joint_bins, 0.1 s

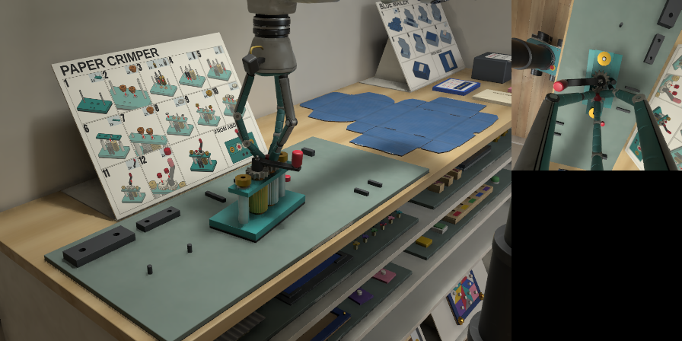R joints 65 25 -86 115 67 -91 100, 447 33 123, -2 5 -100, 98 -18 -3, 11, tips 0 -10 199, 10 7 199, -12 8 199. Torso joints 502. Base. Camera -152 692 485, 63 -66 -40, -72 -69 -1

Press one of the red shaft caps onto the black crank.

128 128 128 128 128 128 128 0 128 128 128 128 128 128 128 128 128 128 128 128 128
